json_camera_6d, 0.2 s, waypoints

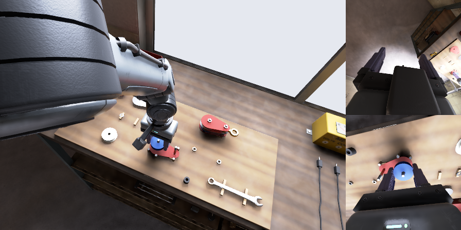R -47 88 632, -9 57 82, -92 -36 15, 48. L -677 -347 517, -9 57 82, 99 1 10, 94. Camera 632, 9 -57 -82
{"right": {"position": [-0.047, 0.088, 0.632], "rotation": [-0.374, 0.741, -0.558, -0.923, -0.356, 0.147], "gripper": 0.048}, "left": {"position": [-0.677, -0.347, 0.517], "rotation": [-0.050, -0.821, 0.569, 0.995, 0.010, 0.101], "gripper": 0.094}}

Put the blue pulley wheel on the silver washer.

{"right": {"position": [-0.048, 0.092, 0.636], "rotation": [-0.374, 0.741, -0.558, -0.923, -0.355, 0.148], "gripper": 0.040}, "left": {"position": [-0.676, -0.347, 0.517], "rotation": [-0.057, -0.821, 0.569, 0.994, 0.004, 0.105], "gripper": 0.094}}
